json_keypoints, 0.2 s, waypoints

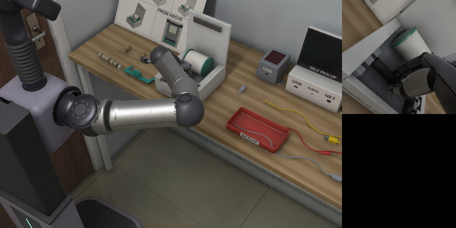R 483 -214 67, 0 -4 -100, 98 -18 1, 14, tips 11 27 105, 19 53 107, 3 54 107, -8 34 55. Base. Camera -464 -795 1095, 56 38 -74, 51 -86 -5
{"arm": {"points": [482.7, -209.9, 186.7, 465.8, -211.1, 66.6, 499.6, -217.4, 66.9], "thumb": [11.2, 26.9, 105.4], "index": [18.8, 53.4, 107.1], "middle": [2.7, 54.3, 107.0], "ring": [-8.3, 33.8, 55.5]}, "base": [0.0, 0.0, 0.000]}

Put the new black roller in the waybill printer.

{"arm": {"points": [483.4, -210.1, 184.5, 464.8, -211.1, 64.5, 501.0, -217.9, 64.7], "thumb": [11.3, 24.9, 105.4], "index": [18.3, 55.3, 107.0], "middle": [2.7, 56.2, 106.9], "ring": [-8.3, 33.8, 55.6]}, "base": [0.1, 0.1, 0.000]}
